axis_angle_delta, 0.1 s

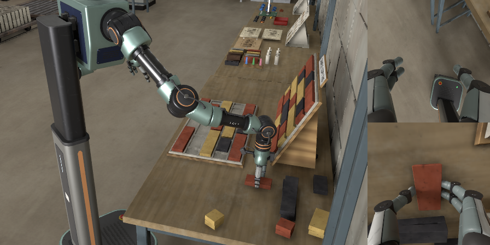R 407 -631 879, 0 0 -100, 80 61 0, 47, tips 0 -33 145, 12 31 147, -12 32 147. L 400 290 1010, 39 14 -91, 16 -98 -8, 102, tips 0 60 146, 12 -59 147, -12 -59 147. Base. Camera -521 -1460 1791, 50 72 -48, 83 -57 0

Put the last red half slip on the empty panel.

right position: 0.0 0.0 0.0; gripper: 2.9; thumb: 0.0 2.8 -1.0; index: 0.0 -2.1 -0.6; middle: 0.0 -2.0 -0.6
left position: 0.0 0.0 0.0; gripper: 10.2; thumb: 0.0 0.0 0.0; index: 0.0 0.0 0.0; middle: 0.0 -0.1 0.0
base: 0.0 0.0 0.0
